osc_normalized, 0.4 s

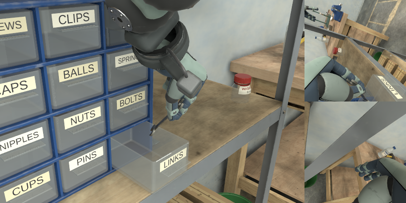R 528 93 222, 0 0 -100, 100 0 0, 81, tips 13 -10 103, 18 89 104, 3 90 105, -11 90 102. L 200 485 141, 21 19 -96, -68 73 0, 0, tips 12 -37 104, 14 -44 105, 6 -38 54, -8 -35 49. Camera -204 522 339, 91 -1 -40, 0 -100 1

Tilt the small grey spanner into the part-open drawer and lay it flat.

[0.000, 0.000, 0.000, 0.000, 0.000, 0.000, -1.00, 0.000, 0.000, 0.000, 0.000, 0.000, 0.000, 0.000, 0.000, 0.000, 0.000, 0.000, 0.000, 0.133, 0.073, -0.160, 0.013, -0.010, 0.012, 1.00, 0.000, 0.000, 0.000, 0.000, 0.000, 0.000, 0.000, 0.000, 0.000, 0.000, 0.000, 0.000]
